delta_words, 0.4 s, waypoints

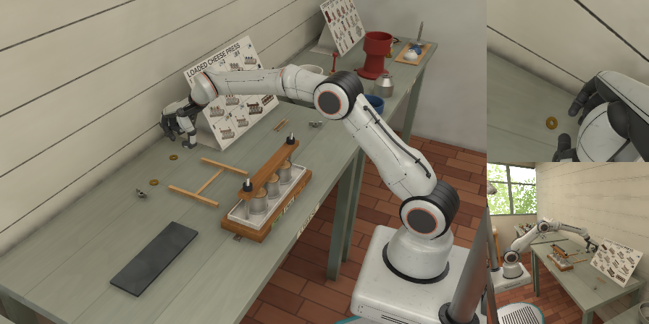R -214 872 1389, 0 100 1, -76 -1 65, 21, tips 24 37 155, 24 96 156, 9 62 105, -14 57 94, -30 56 85. Camera 1772, 0 56 83, 100 0 0

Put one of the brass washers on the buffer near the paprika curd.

R left 25 down 20 away 9 tipaway 1 ccw 2 tipleft 1 close 1t500500500i500500499m500500500r500500500l500500500
